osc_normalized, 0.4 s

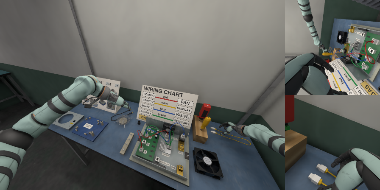R 554 -539 58, 19 39 -90, 91 -42 0, 33, tips 13 8 105, 12 71 106, 5 37 62. L 505 115 306, 53 -19 -83, 35 94 0, 33, tips 13 -8 104, 13 -71 105, 5 -37 62. Base. Camera 123 1 643, 82 3 -57, 3 -100 0

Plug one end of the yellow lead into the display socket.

[0.000, 0.002, -0.037, 0.000, 0.000, 0.000, 0.18, 0.000, 0.000, 0.000, 0.000, 0.000, 0.000, 0.000, 0.000, 0.000, 0.000, 0.000, 0.000, 0.000, 0.000, 0.000, 0.17, 0.000, 0.000, 0.000, 0.000, 0.000, 0.000, 0.000, 0.000, 0.000, 0.000, 0.000, 0.000]
